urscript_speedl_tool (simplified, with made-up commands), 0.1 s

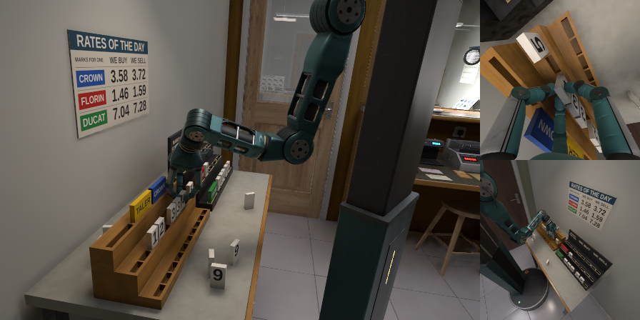R -146 386 815, -13 99 2, 36 7 -93, 13, tips 0 -14 151, 15 9 152, -12 7 151. Base. Camera 503, 2 31 95, 100 -7 0

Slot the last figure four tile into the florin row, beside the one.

speedl(in_tool([-0.008, -0.008, -0.074, 0.00, 0.00, 0.00]), a=5)
rq_move(254)
set_thumb([0.000, 0.000, 0.000])
set_index([0.000, 0.000, 0.000])
set_middle([0.000, 0.000, 0.000])
set_base([0.000, 0.000, 0.00])
